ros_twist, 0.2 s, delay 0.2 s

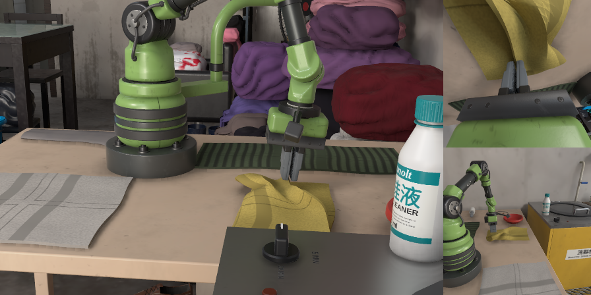R 278 100 791, -7 -8 -99, -63 -77 10, 4. Camera 931 -595 1110, -74 61 -28, 64 77 1

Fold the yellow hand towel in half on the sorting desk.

twist: {linear: {x: 0.031, y: 0.064, z: -0.071}, angular: {x: 0.05, y: -0.03, z: -0.17}}
gripper: {position: 0.004}
